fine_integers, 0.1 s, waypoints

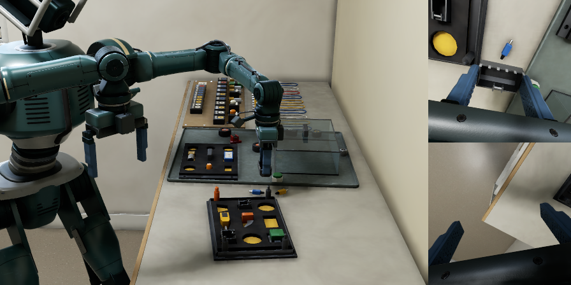R 465 -64 269, 0 0 -100, 0 100 0, 110. L 412 448 94, -1 -1 -100, -76 65 0, 57. Base. Camera 1443 -708 772, -68 63 -37, 68 73 0
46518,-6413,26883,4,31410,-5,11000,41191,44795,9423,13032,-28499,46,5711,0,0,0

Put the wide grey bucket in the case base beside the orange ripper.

46520,-6417,26881,2,31418,16,11000,48769,38026,9277,12987,-28640,6,4754,2,-48,3
